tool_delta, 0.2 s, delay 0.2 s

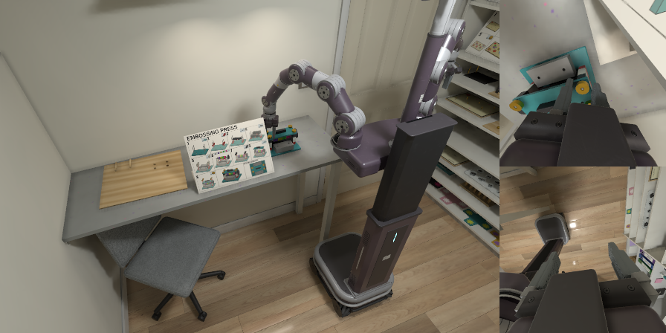R 946 765 1476, 1 100 0, 94 -1 34, 94. L 62 977 1416, 0 100 0, -98 0 18, 37. Base. Camera 1094, -3 65 76, 100 5 0

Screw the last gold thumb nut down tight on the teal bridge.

R500500500 L501500497500500508501 B500500500
